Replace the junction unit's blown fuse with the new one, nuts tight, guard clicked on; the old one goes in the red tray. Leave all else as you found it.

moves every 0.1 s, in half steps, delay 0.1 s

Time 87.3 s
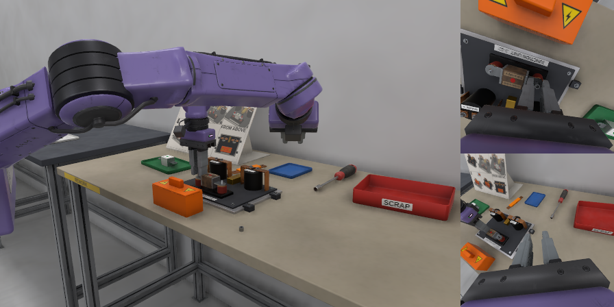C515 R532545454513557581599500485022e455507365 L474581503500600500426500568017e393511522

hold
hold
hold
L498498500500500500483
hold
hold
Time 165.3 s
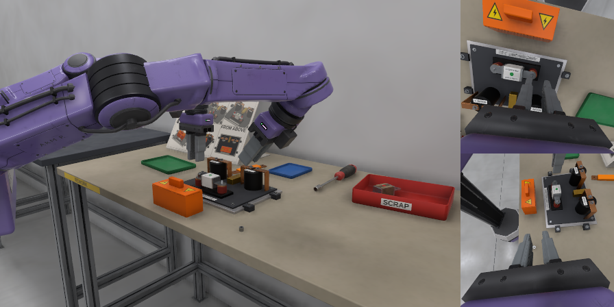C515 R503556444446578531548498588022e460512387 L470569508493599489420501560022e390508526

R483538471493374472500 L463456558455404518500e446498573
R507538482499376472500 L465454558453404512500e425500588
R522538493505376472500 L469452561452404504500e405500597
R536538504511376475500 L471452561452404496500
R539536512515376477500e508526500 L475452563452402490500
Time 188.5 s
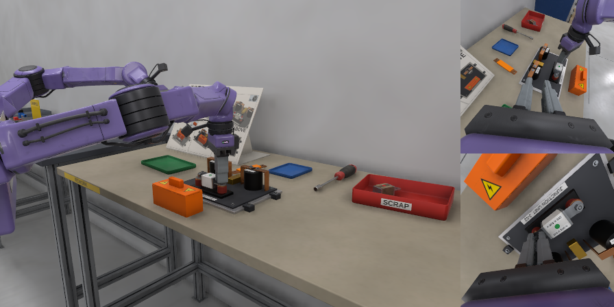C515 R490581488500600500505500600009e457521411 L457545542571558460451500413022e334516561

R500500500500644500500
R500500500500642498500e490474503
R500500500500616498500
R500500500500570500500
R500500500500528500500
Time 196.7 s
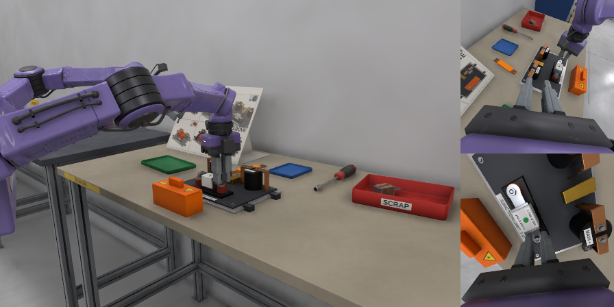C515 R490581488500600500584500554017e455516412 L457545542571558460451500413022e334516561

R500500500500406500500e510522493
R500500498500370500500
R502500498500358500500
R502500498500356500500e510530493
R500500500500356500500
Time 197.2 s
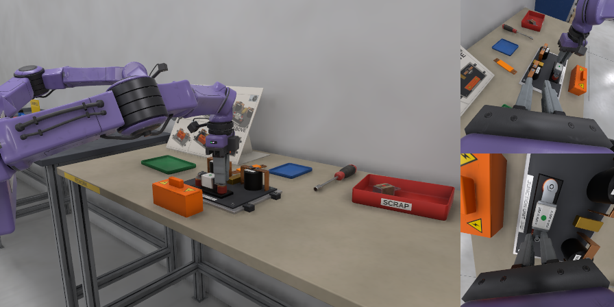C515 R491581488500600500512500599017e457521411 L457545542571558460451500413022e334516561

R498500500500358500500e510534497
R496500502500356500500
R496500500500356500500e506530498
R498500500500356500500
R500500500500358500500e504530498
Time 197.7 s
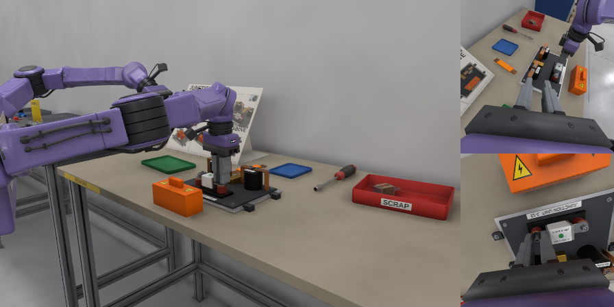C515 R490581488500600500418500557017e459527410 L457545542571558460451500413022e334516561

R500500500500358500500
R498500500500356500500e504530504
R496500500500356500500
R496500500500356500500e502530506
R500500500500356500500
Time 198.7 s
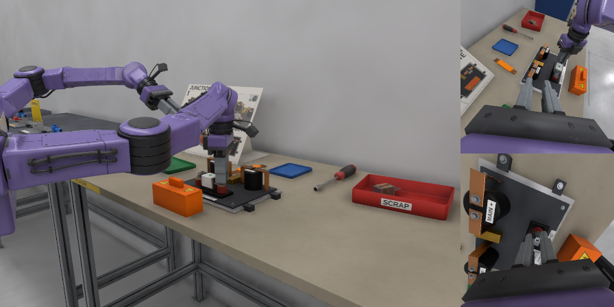C515 R491581488500600500500500400017e459539411 L457545542571558460451500413022e334516561

R498500500500356500500
R496500500500356500500e496526504
R496500500500364500500
R498500500500404500500e496522506
R502500500500452500500
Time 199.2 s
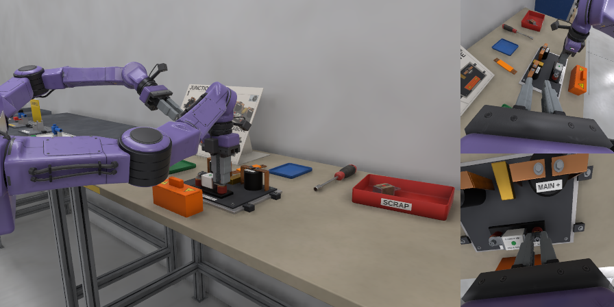C515 R491581488500600500587500451017e458543412 L457545542571558460451500413022e334515561

hold
hold
hold
R498500500500500500483
hold
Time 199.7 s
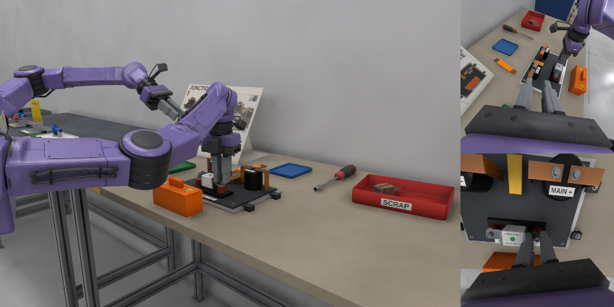C515 R491581488500600500588500453009e458544412 L457545542571558460451500413022e334515561

hold
hold
R500500500500526500500
R500500500500572500500
R500500500500616500500e504480494
R500500500500638500500
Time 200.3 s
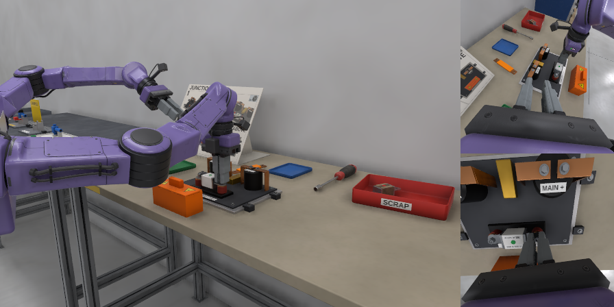C515 R491581488500600500559500419009e458542412 L457545542571558460451500413022e334515561

R500500500500644500500e504478496
R500500500500644500500
R500500500500644500500e502478496
R500500500500642500500
R500500500500642500500e502480498
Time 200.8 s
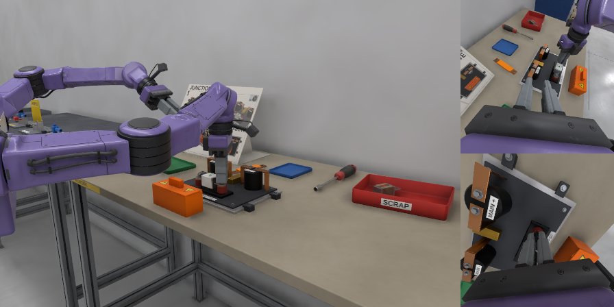C515 R491581488500600500465500406009e459537411 L457544542571558460451500413022e334516561

R500500500500642500500
R500500500500644500500e500478496
R500500500500644500500
R500500500500644500500e498474498
R500500500500644500500
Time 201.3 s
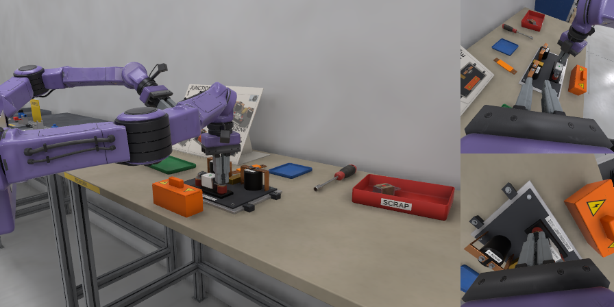C515 R491581488500600500401500487009e459531410 L457545542571558460451500413022e334515561

R500500500500644500500e498476504
R500500500500644500500
R500500500500642500500e496476500
R500500500500642500500
R500500500500642500500e494474504
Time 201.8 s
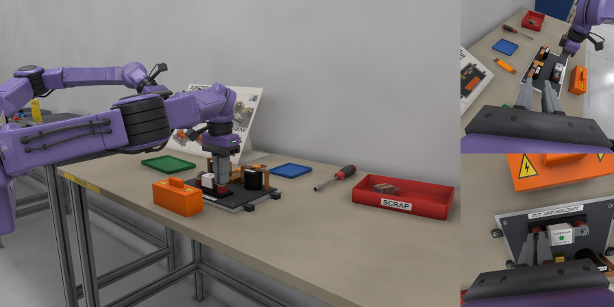C515 R490581488500600500452500588009e458525410 L457545542571558460451500413022e334515561

R500500500500644500500
R500500500500644500500e492474504
R500500500500644500500
R500500500500644500500e492476506
R500500500500644500500
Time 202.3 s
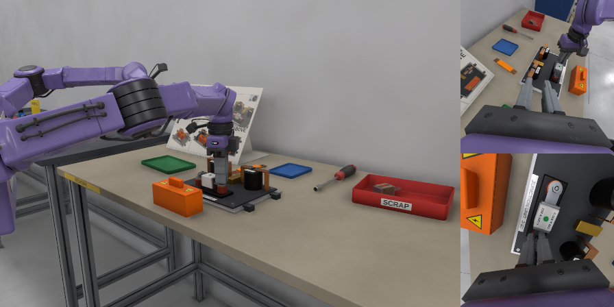C515 R490582488500600500547500588009e456519411 L457544542571558460451500413022e334515561

R500500500500616500500
R500500500500570500500
hold
hold
hold
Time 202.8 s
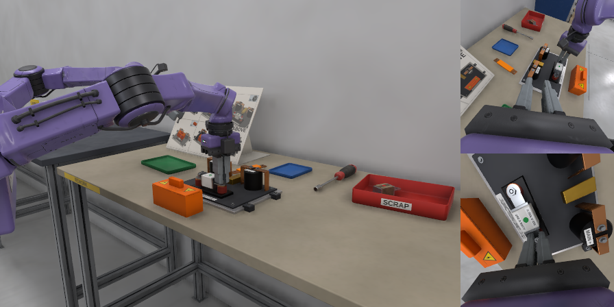C515 R490582488500600500585500553009e455516412 L457545542571558460451500413022e334515561

R500498500500500500510
R500498500500500500508
hold
R500500500
R500500500500492500500e502508494
R500500500500452500500e506516494
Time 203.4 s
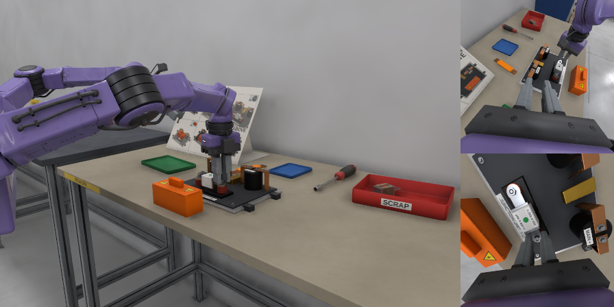C515 R490581488500600500585500553017e455516412 L457545542571558460451500413022e334515561

R500500500500406500500
R500500498500370500500e510524493
R500500498500358500500
R500500498500356500500e512534493
R500500500500356500500
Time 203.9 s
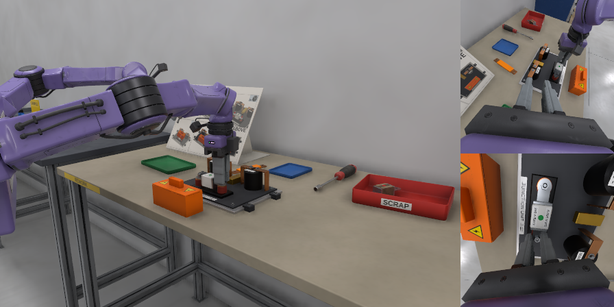C515 R491581488500600500523500597017e457521411 L457545542571558460451500413022e334516561

R498500502500356500500
R496500502500356500500e506528498
R496500500500356500500
R498500500500356500500e506534498
R500500498500356500500
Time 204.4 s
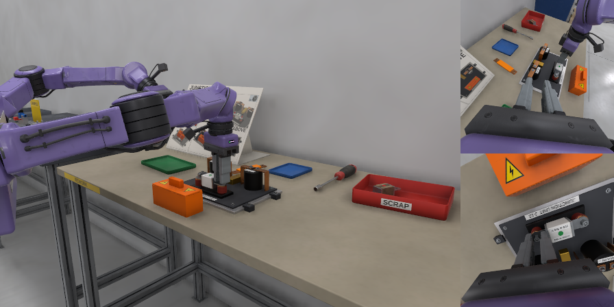C515 R490581488500600500418500557017e459527410 L457545542571558460451500413022e334516561

R500502500500358500500e504530502
R498502500500358500500
R496500502500356500500e502530506
R496500500500356500500
R500500500500356500500e500532506
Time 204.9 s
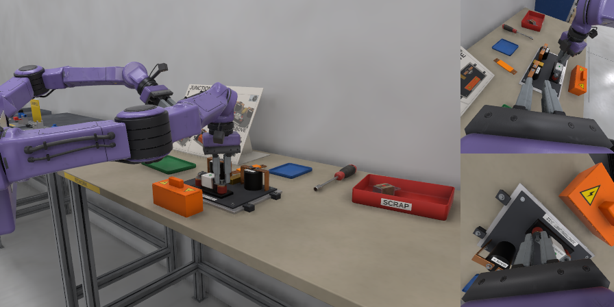C515 R490581488500600500407500463017e459533410 L457544542571558460451500413022e334515562

R502502498500358500500
R500500500500356500500
R500500500500356498500e498524504 Le498500500
R498498500500356498500
R500500500500358500500e496528506
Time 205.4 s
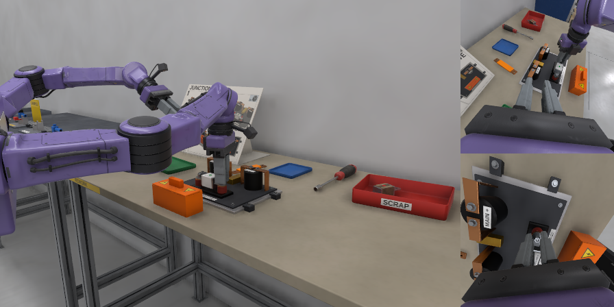C515 R491581487500600500500500400017e459539411 L457544542571558460451500413022e334516561

R498500502500356500500
R496500502500356502500e494528508
R498500500500364500500
R498500498500406500500
R500502498500452500500
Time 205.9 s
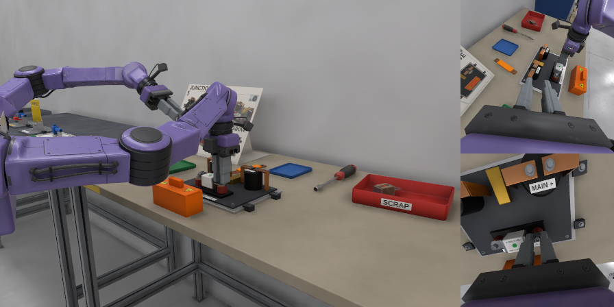C515 R490581488500600500582500443017e458543412 L457544542571558460451500413022e334516561

R500500500
hold
hold
hold
hold
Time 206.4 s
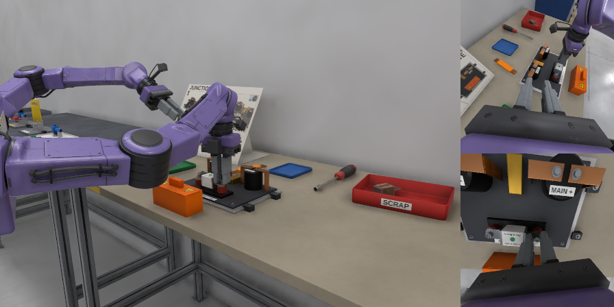C515 R491582488500600500588500453017e458544412 L457545542571558460451500413022e334516561

R500498500500500500483
hold
hold
R500500500
R500500500500526500500e498504498
R500500500500572500500
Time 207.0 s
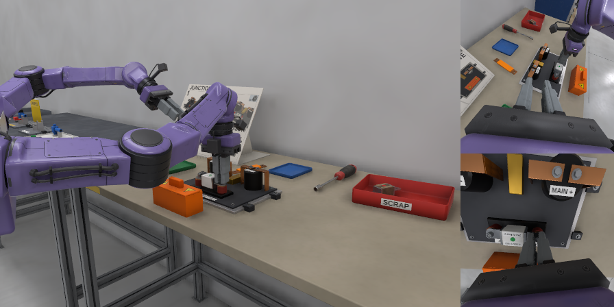C515 R491581488500600500584500446009e458544412 L457545542571558460451500413022e334516561

R500500500500616500500
R500500500500638498500e505480490
R500500500500642498500
R500500500500642500500e502482492
R500500500500644500500
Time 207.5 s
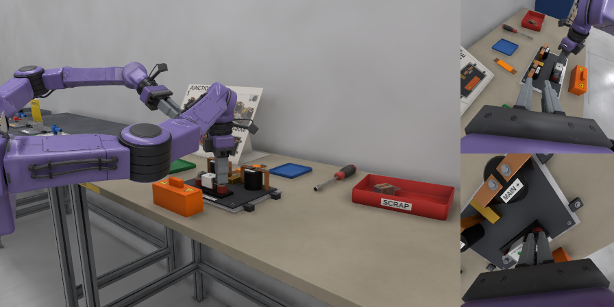C515 R491582488500600500509500400009e459539411 L457544542571558460451500413022e334516561

R500500500500644500500e502476496
R500500500500644500500
R500500500500642500500e500478496
R500500500500644500500
R500500500500644500500e500478502
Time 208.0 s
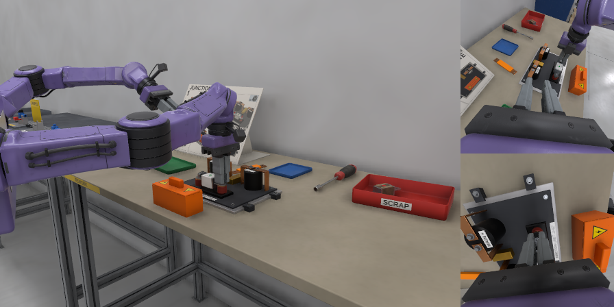C515 R491582488500600500416500446009e459534410 L457545542571558460451500413022e334516561

R500500500500644500500
R500500500500642500500e498476498
R500500500500642500500
R500500500500644502500e496474502
R500500500500644500500
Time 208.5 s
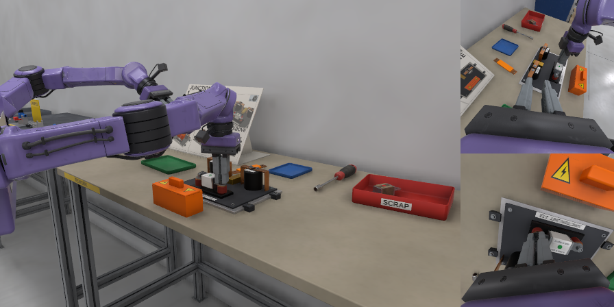C515 R490582488500600500420500560009e459528410 L457545542571558460451500413022e334516561

R500500500500644500500e496478502
R500500500500642500500
R500500500500644500500
R500500500500644500500e492472504
R500500500500644500500
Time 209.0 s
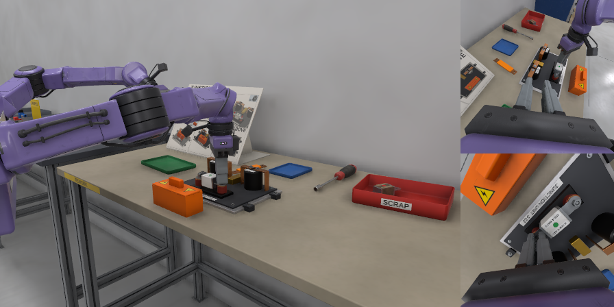C515 R490582488500600500505500600009e457521411 L457544542571558460451500413022e334516561

R500500500500642500500e492476506
R500500500500642500500
R500500500500630500500e490476507
R500500500500610500500
R500500500500588500500e483468513
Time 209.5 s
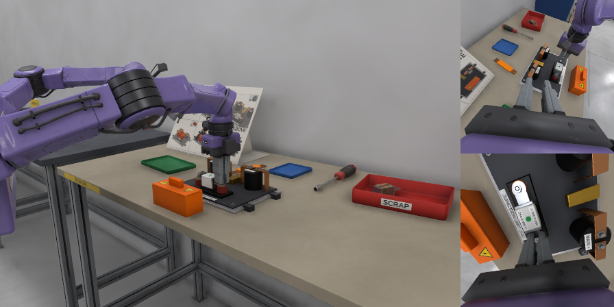C515 R490582488500600500588500548009e455516412 L457545542571558460451500413022e334516561

R498500500498578500500e469452526
R500500500498558500500e465452528
hold
hold
R500498500500502498500
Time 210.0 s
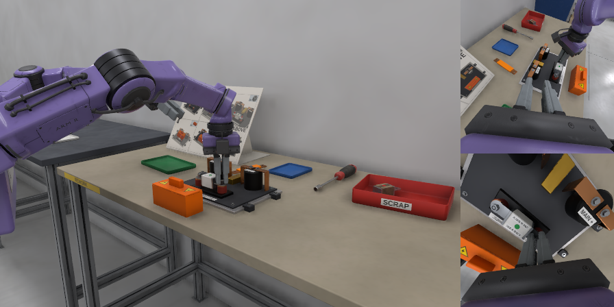C515 R490582488500600500599500512009e450509416 L457545542571558460451500413022e334515561

hold
hold
hold
hold
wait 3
R500496500500500500513
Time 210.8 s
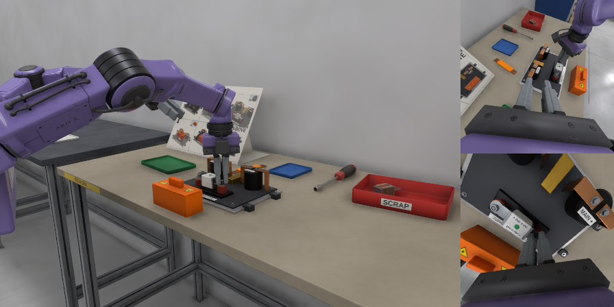C515 R490582488500600500599500512009e450508416 L457545542571558460451500413022e334515561

hold
R496498502
hold
R496496502
R496490502
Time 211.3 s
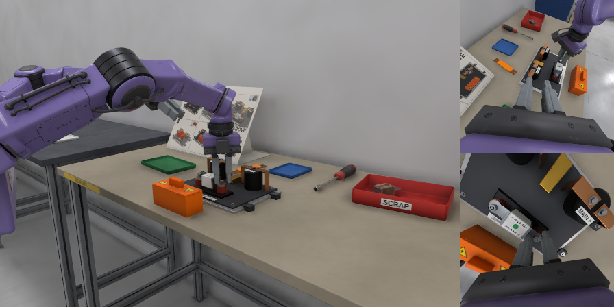C515 R491582487501600500599499512022e450508416 L457545542571558460451500413022e334515561

R496478500
R500458498504502502500e488476495
R508442492510502503500e487462485
R527432479522506503500e490450461
R548434460534510504500e499446432
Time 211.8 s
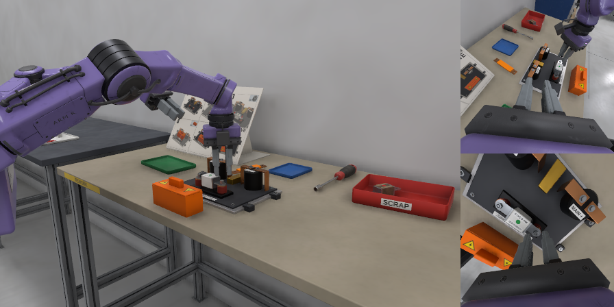C515 R493571486500600507599500510022e448503414 L456545542571557460451500413022e334515561

R573436442548514504500e513454395
R588436428558516503500e525472367
R596436423564518503500e532496351
R598436421566520501500e530516351
R600434421566520499500e525534361
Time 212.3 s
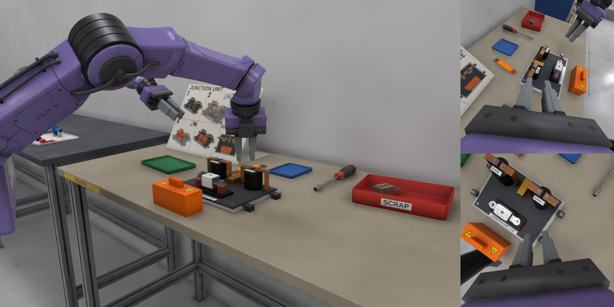C515 R511559472501589545600500498022e453498387 L457544542571558460451500413022e334516561

R600436421564520497500
R594438425560518495500
R581446434552516495500
R561458451540512494500
R540472468526508497500
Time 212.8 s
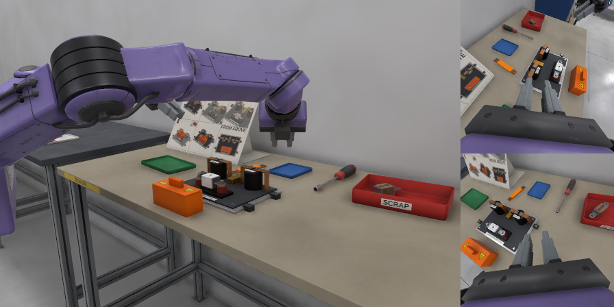C515 R530546456512562578599500485022e455507365 L457544541571558460451500413022e334516561

R519486485
hold
hold
hold
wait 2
R500502502
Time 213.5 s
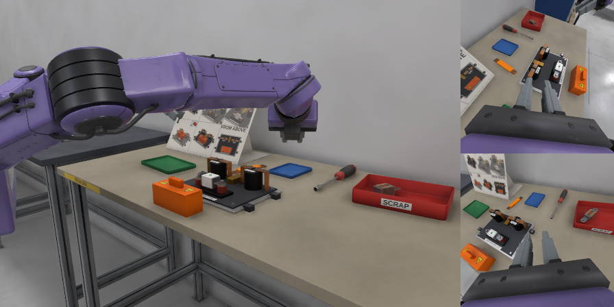C515 R532544454513558581599501484022e455509363 L457545542571558460451500413022e334516561

hold
hold
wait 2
B501500496
B505500487
B509500475
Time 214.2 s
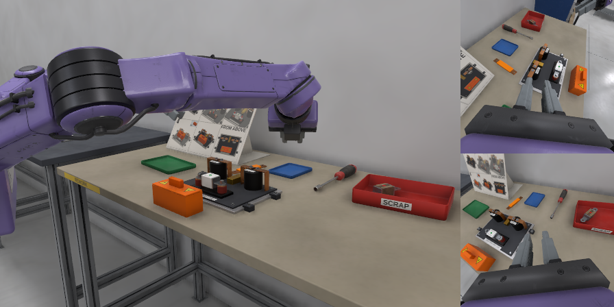C515 R533544452514558581598500482022e455509362 L458544541571557459450500413022e336516562

R502502496 B514500463
L506502496 B517499452
R502502494 B521499442
B524499434
B527498428
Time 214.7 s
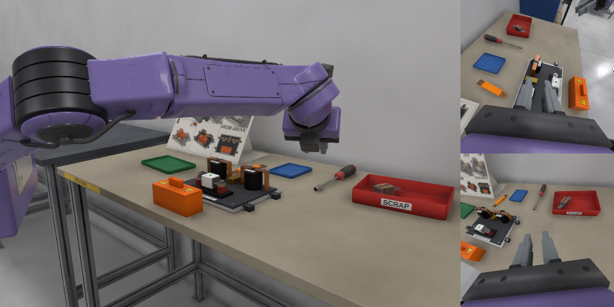C515 R543544418530558576593500463022e450509347 L488544519561558446434500425022e368516565

L502500498 B529498421
B530498418
R500500496 B530498417
B530498416
R498498498500500498500 B529498417
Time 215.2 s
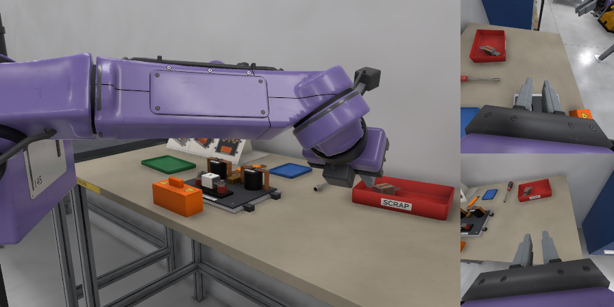C515 R546545372549558566580501440022e436509327 L520545484545558432417500445022e420515559

B527498422
B525498428
B523498437
R498498502 B519499446
R500498504 B515499456
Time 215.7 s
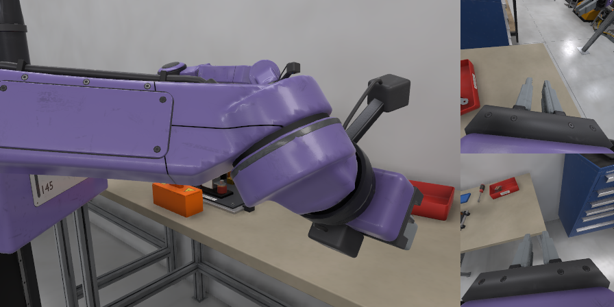C515 R539545331563557552564500423022e420509313 L539545446527558423406500466022e460515542

L498498504 B511499467
L498498506 B507499479
R500498504
L500500506
R500498506
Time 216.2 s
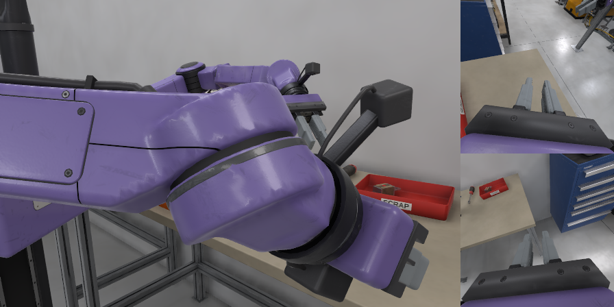C515 R535545321566557548559500419022e416509310 L543545436523558422404500472022e469516537

hold
hold
hold
hold
hold
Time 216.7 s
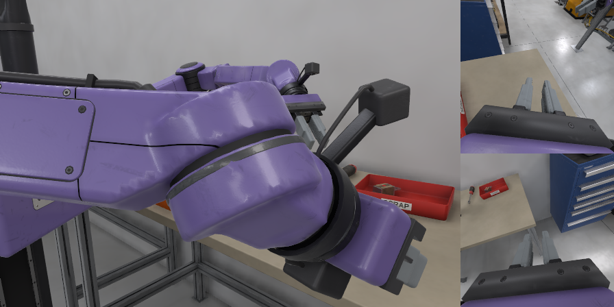C515 R535545321566557548559500419022e416509310 L543545436522558421404500472022e469516537

hold
hold
L505504510500488500540 B500500500
L513508527500474500540
L525516557502448500540
L534522584504428502520
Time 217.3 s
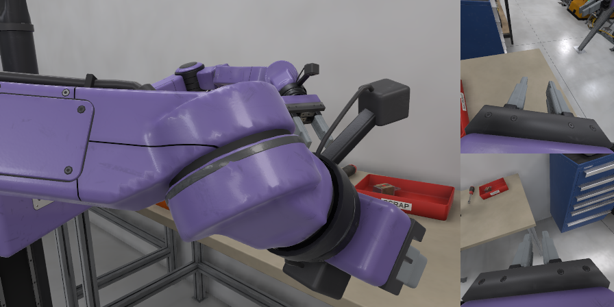C515 R535545321566557548559500419022e416509310 L544546438530558424407500464064e466516539

L539528600504412502500
L539528606504406502500
L540532614502398502500
L542532626502392502500
L543534636502384502500
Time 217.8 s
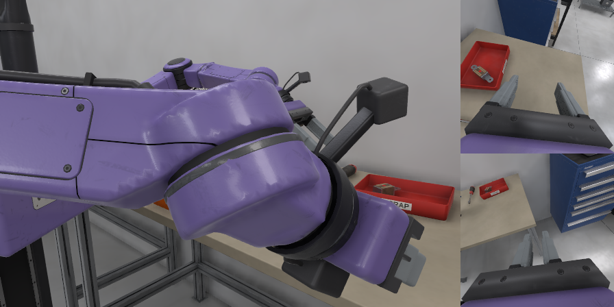C515 R535545321566557548559500419022e416509310 L552552461568561460450499414075e458511544

L539532640502382504500
L535534640502380504500
L529534640502380504500
L525534633502386504500
L520530623502394504500
